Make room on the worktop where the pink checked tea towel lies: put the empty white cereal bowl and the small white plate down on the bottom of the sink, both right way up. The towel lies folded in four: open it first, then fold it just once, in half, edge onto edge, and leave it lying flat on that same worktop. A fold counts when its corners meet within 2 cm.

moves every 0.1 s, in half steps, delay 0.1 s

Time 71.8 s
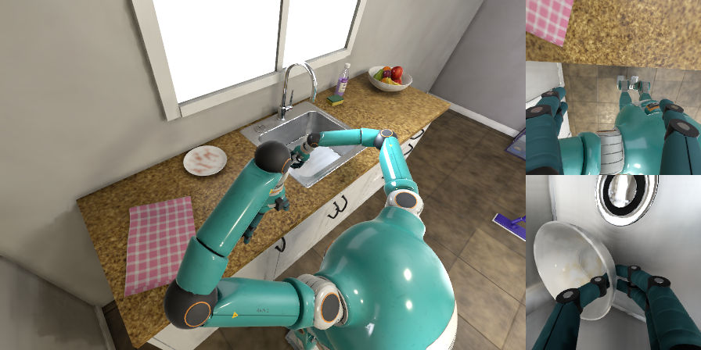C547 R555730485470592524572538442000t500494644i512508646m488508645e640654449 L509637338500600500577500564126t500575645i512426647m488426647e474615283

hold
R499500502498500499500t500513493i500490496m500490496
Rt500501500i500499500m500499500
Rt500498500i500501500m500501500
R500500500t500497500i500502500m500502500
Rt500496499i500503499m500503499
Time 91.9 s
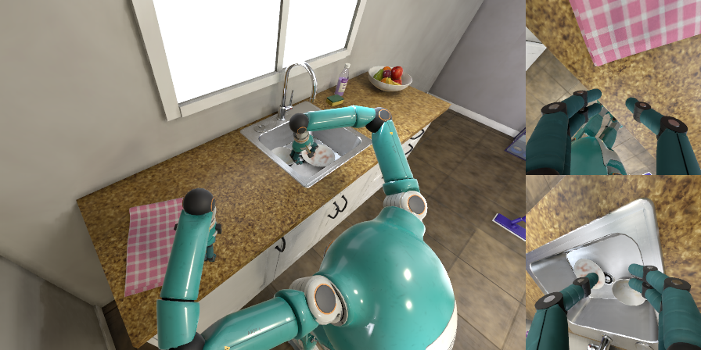C547 R557677441527594521411532469042t500470645i512529646m488529646e615622438 L467674334500600500500500600033t500526646i512475647m488475647e470637263

R480494457489526521500e510492497 L464530498500478500500
R480496457489524521500e513496500 L464532498500478500500
R482496458489524521500 L464530498500478500500
R480494457489524521500 L464530498499478502500
R480494460490524520500 L465530496499480502500
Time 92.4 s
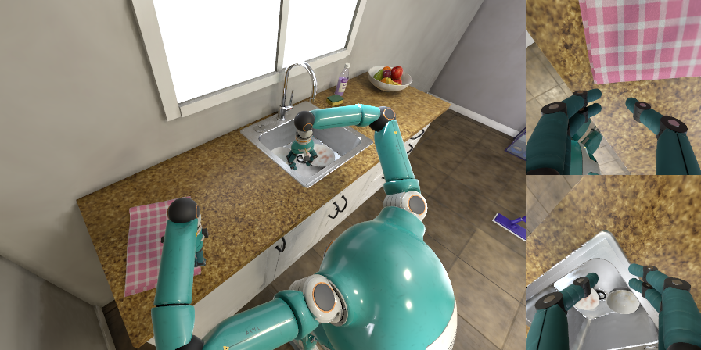C547 R551676430512599507402513488042t500470645i512529646m488529646e618621437 L458682333500600500481500598033t500526646i512475647m488475647e470638262

R484496465489520517500 L470526497502482501500
R488496473492516514500 L477520497500486500500
R494498485 L487512500500492500500
R498500496498502503500
R500500500499500502500
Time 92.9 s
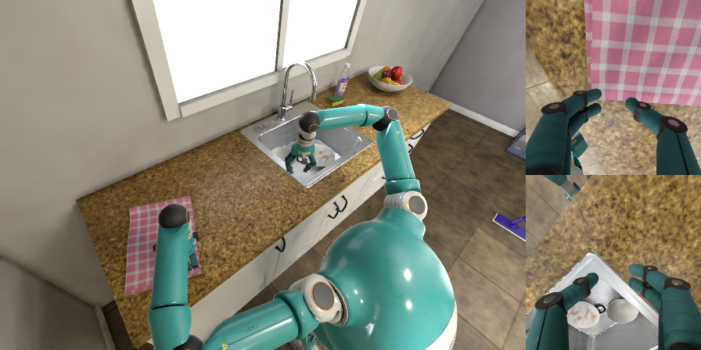C547 R548675423501600500400501501042t500470645i512529646m488529646e621621438 L452687333500600500468500595033t500526646i512475647m488475647e470639261

hold
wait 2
R500502500
hold
R499502502
hold
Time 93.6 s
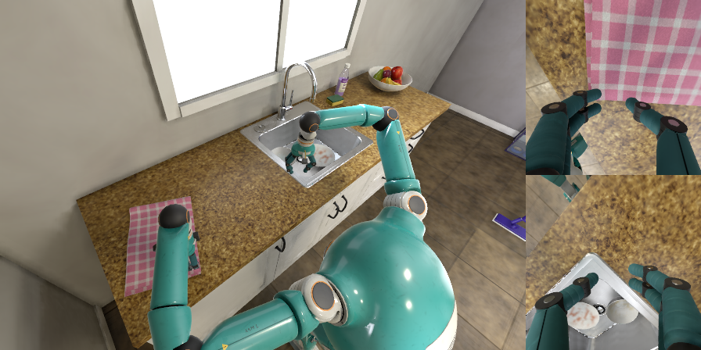C547 R548675423500600500400500501042t500470645i512529646m488529646e621621438 L452687333500600500468500595033t500526646i512475647m488475647e470639261

hold
hold
L498510496
L494522491
L496528492
